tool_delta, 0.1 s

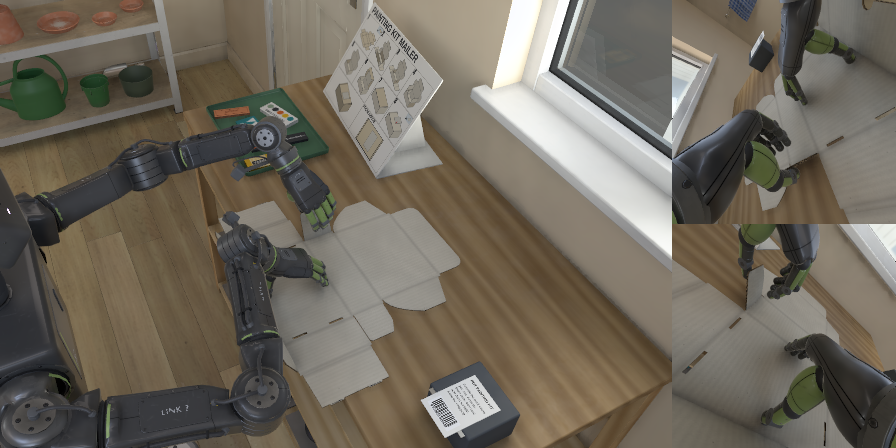R -70 1028 837, 3 100 2, 88 -3 47, 96, tips 15 -10 122, 21 106 124, 4 106 126, -12 107 122, -28 104 102. L -31 980 982, 23 96 12, -57 3 82, 33, tips 15 -15 124, 21 -64 125, 4 -63 125, -12 -61 122, -28 -62 109. Base. Camera 1843, 2 71 70, 100 -2 0

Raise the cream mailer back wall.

R499499515504500500500t501502500i500500500m502506499r500500500l500500500 L499500501500500500496t500500500i500504500m500504500r500505500l500505500 B500500500
